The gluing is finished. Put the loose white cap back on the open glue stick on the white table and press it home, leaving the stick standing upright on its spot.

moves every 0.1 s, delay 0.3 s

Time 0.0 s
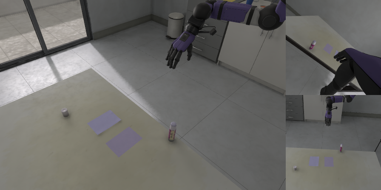C541 R544623449499600500423500436093t515490622i521603619m504605623r487605619l472601598e630572449

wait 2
Ri501500500r500493502l500498501
Ri502500500m501500500r500464501l501481507
Rm502500500r501442485l504457503
Rr503440464l509440481
Ri501500500r504464462l509453467
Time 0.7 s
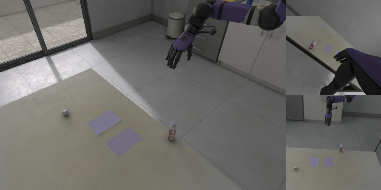C541 R544623449499600500423500436093t515490622i521603619m504605623r487604620l472601599e630572449

Rr503486473
Rr501497492l502495489
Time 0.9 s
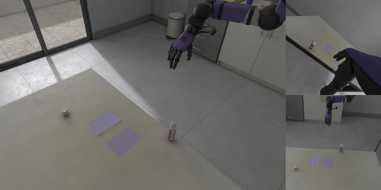C541 R544623449499600500423500436093t515490622i523603619m505605623r487568620l473580605e630572449

Rr500499497l502499498
Rr500499497l501499497 B502500499
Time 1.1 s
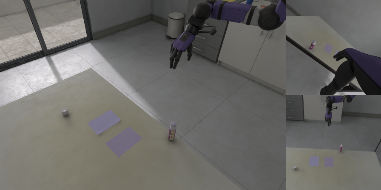C541 R544623449499600500423500436093t515490622i523603619m506605623r490535591l479539586e630572449

Rr500499497l501499497 B507500497
B515500494
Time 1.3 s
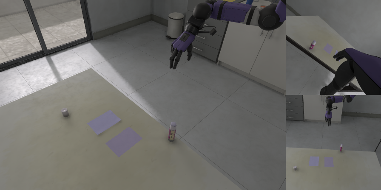C541 R544623449499600500423500436093t515490622i524603619m506605623r491532581l481533574e630572449

Rr500500498l501500499 B523501491
B530501489
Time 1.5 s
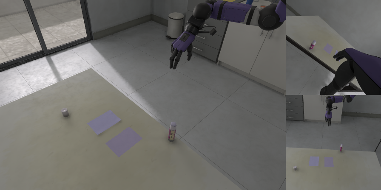C541 R544623449499600500423500436093t515490622i524603619m506605623r491532581l481533574e630572449

Rr500500499 B537501486
B543502483
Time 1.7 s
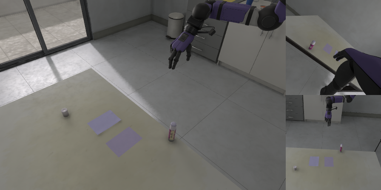C541 R543623449499600500423500437093t515490622i524603619m506605623r491531579l481532572e628572448

B549503481
B554504479
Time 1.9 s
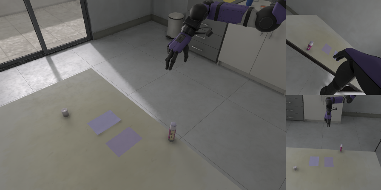C541 R538624446499600500422499438093t515490622i524603619m506605623r491531578l482532571e623572444

B559506477
B563507475
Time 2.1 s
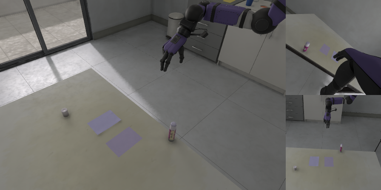C541 R532623443499600500420499440093t515490622i524603619m506605623r491531578l482532571e617572439

B566508474
B568510473
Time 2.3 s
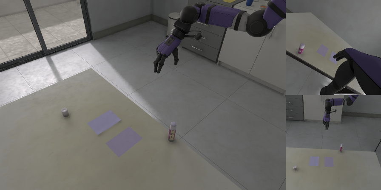C541 R524623439499600500418499443093t515490622i524603619m506605623r491531578l482532571e609572432

B570511472
B571513472
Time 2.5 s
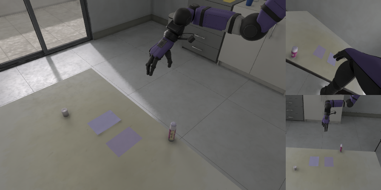C541 R516623434499600500416499446093t515490622i524603619m506605623r491531578l482532571e600572424

B571515472
B569516472
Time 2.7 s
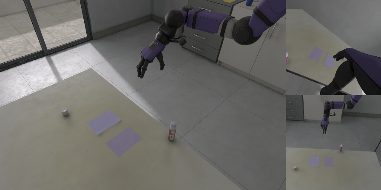C541 R506623429499600500414499449093t515490622i524603619m506605623r491531578l482532571e590572416

B567517473
B565518474
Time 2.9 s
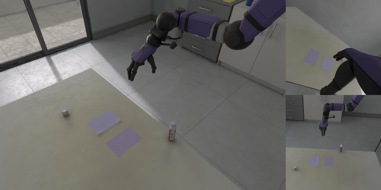C541 R496623424499600500412499453093t515490622i524603619m506605623r491531578l482532571e579572407

B562518475
B557518476
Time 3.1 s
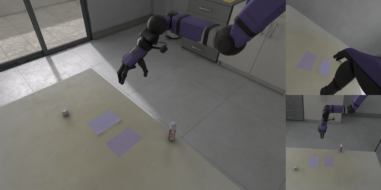C541 R486623418499600500410499457093t515490622i524603619m506605623r491531578l482532571e569572398

B552518478
B547517480
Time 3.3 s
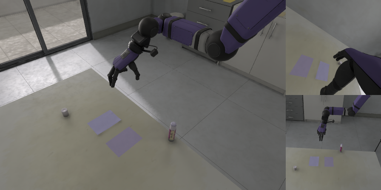C541 R477623413499600500408499460093t515490622i524603619m506605623r491531578l482532571e559572389

B542515482
B536514485
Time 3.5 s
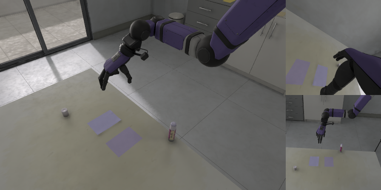C541 R469623408499600500407499464093t515490622i524603619m506605623r491531578l482532571e550572381

B529512488
B522509490
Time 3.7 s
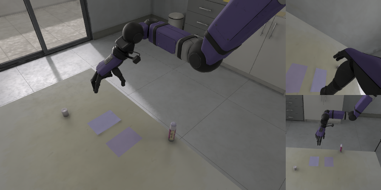C541 R463623404499600500406499466093t515490622i524603619m506605623r491531578l482532571e543572375

B516507493
B509504496
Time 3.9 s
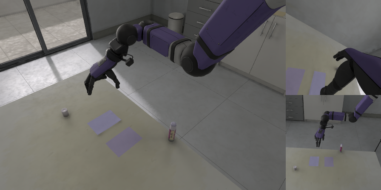C541 R458623401499600501405499469093t515490622i524603619m506605623r491531578l482532571e537572369

hold
hold
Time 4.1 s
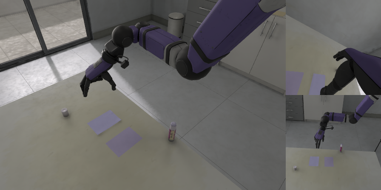C541 R455623399499600501405499470093t515490622i524603619m506605623r491531578l482532571e534572366

hold
hold
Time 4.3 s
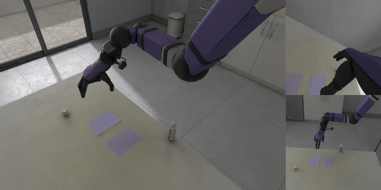C541 R453623397499600500404499471093t515490622i524603619m506605623r491531578l482532571e532572365

R490496505500504500500t500503500i500498501m500498500
R479492510500509500500t500511500i500491503m500489500
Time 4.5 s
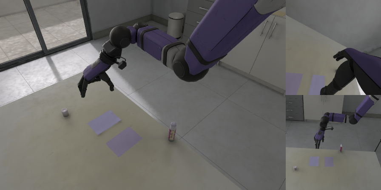C541 R454623398499600501404500471093t515490622i524603619m506605623r491531578l482532571e532572365

R469488516500513500500t500512500i500490503m500488500
R464487518500515500500t500511500i500490503m500488500
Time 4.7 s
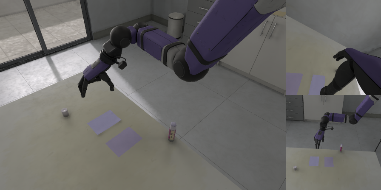C541 R453623398499600501404500471093t515490622i524603619m506605623r491531578l482532571e532572365

R460485520500517500500t500509500i500492501m500494500
R460484520501517500500t500510500m500495500r500500498l501500499
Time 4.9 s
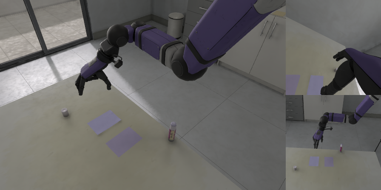C541 R449622400499600500403499477091t515494622i524600620m506601623r491531578l482532571e530571365

R460484520501517500500t500501500i500497500r500500499l501500500
R460485520501518500500t500500499i500497500m500496500
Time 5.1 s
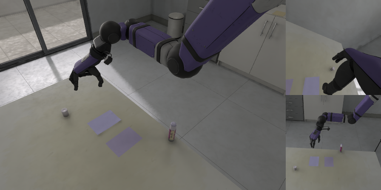C541 R442619404500600500401500488075t515502622i524593622m506593623r491531578l482532571e527569367

R459485520501518500500t500500499
R460485520501518500500t500502500
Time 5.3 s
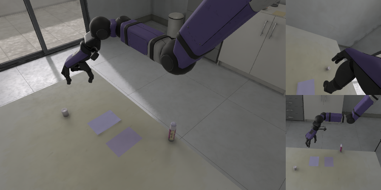C541 R433616408500600500400500500066t515508622i524588623m506589623r491531578l482532571e522567368

R460484520501518500500t500509500i499493500m500494499r500499499l501500499
R461485519501517500500t501522497i499487500m500487498r500499496l501499497
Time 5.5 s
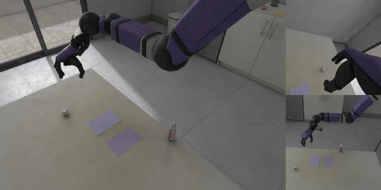C541 R424612413500600500401500514064t515508622i524587623m506587623r491531578l482532570e517565368

R466486517501515501500t500499500i500501500m501501500r499500500l500500501
R473489514501512501500r500501501
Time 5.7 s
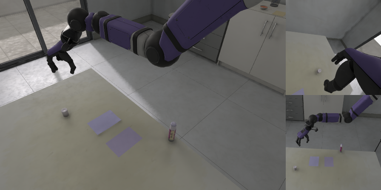C541 R416609417500600499404501526061t515509621i524585623m506586623r492531578l482532571e511561369

R481493510501509500500m500507501l500501502
R485494507501506500500
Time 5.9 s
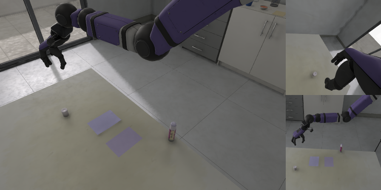C541 R407606421500600499408501538046t515518621i523579623m506580622r492531577l482532569e504556369

R492497504501504500500
hold
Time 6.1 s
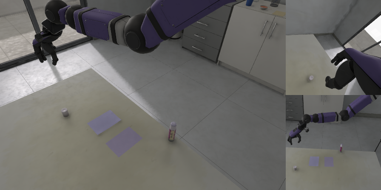C541 R401603424500600499412500547052t515515622i523582623m507583623r491531577l481532570e498551370

hold
hold
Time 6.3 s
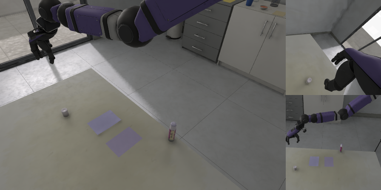C541 R398602426500600499414500551059t515511622i524584623m506585623r492532578l481532571e494547370

hold
R500502500
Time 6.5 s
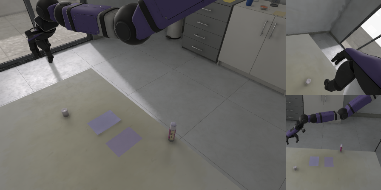C541 R397602426500600499415500552059t515510622i524585623m506585623r492532578l481532571e493547370

R500506500e500506500
R500511500e500512500
R501515500e500517500
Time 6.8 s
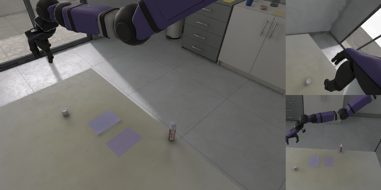C541 R397602426500600500415500552059t515510622i524585623m506585623r492532578l481532571e493547370

R500518500e500519500
R500522500e500520500
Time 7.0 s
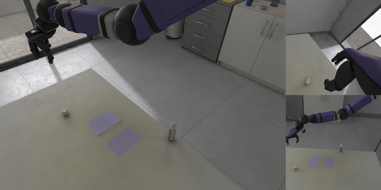C541 R397603426500600500415500552059t515510622i524585623m506585623r492532578l481532571e493548370

R500526500e499520500
R500525501e500520500
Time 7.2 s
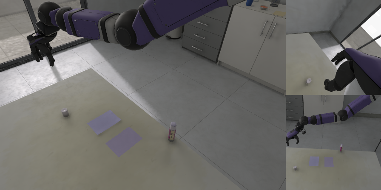C541 R397606426500600500415500552059t515510622i524585623m506585623r492532578l481532571e493551370

R500521500e500521500
R500519500e500521500
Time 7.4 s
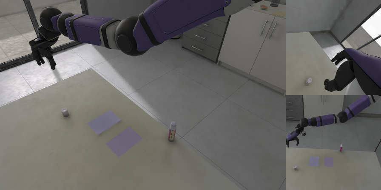C541 R397611426500600500415500552059t515510622i524585623m506585623r492532578l481532571e493555370

R500520500e500521500
R500522500e500521500
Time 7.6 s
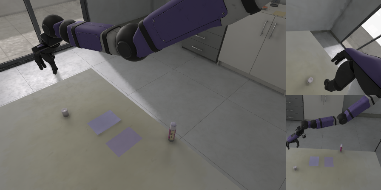C541 R397617426500600500415500552059t515510622i524585623m506585623r492532578l481532571e493560370

R500522500e500521500
R500520500e500521500
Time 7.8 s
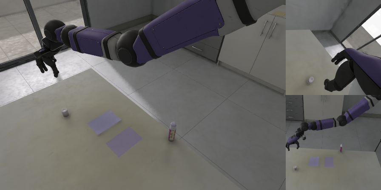C541 R397621426500600500415500552059t515510622i524585623m506585623r492532578l481532571e493564370

R500521500e500521500
R500521500e500521500
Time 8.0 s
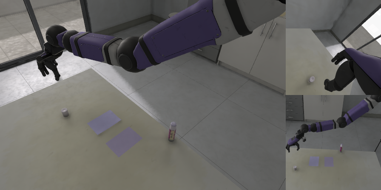C541 R397626426500600500415500552059t515510622i524585623m506585623r492532578l481532571e493569370

R500521500e500521500
R500520500e500521500
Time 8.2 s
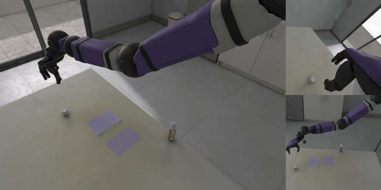C541 R397630426500600500415500552059t515510622i524585623m506585623r492532578l481532571e493573370

R500520500e500521500
R500521500e500521500
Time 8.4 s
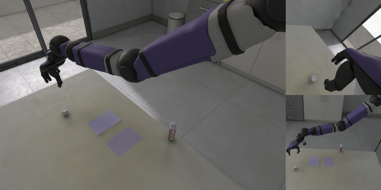C541 R397635426500600500415500552059t515510622i524585623m506585623r492532578l481532571e493578370

R500522500e500521500
R500520500e500521500
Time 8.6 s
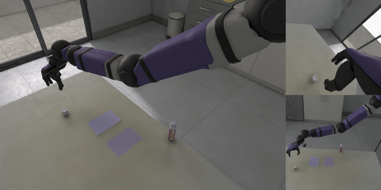C541 R397639426500600500415500552059t515510622i524585623m506585623r492532578l481532571e493582370

R500520500e500521500
R500520500e500521500
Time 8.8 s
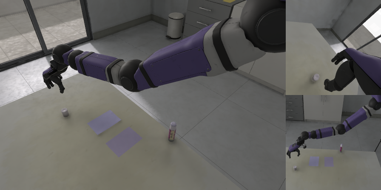C541 R397644426500600500415500552059t515510622i524585623m506585623r492532578l481532571e493587370

R500520500e500521500
R500521500e500521500
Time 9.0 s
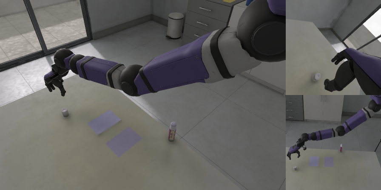C541 R397648426500600500415500552059t515510622i524585623m506585623r492532578l481532571e493591370

R500521500e500521500
R500522500e500521500
